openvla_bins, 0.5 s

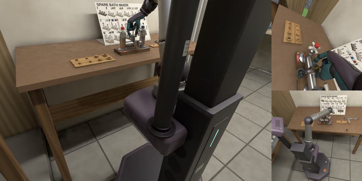R -16 -352 942, -5 84 53, -99 -10 6, 6, tips 0 33 125, 29 63 126, 7 45 69, -9 41 63, -22 40 57. Base. Camera 1151, 5 -84 -53

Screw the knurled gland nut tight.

128 128 128 128 128 128 1 135 126 126 122 130 128 128 128 128 128 128 128 128 128 128 128 128 128
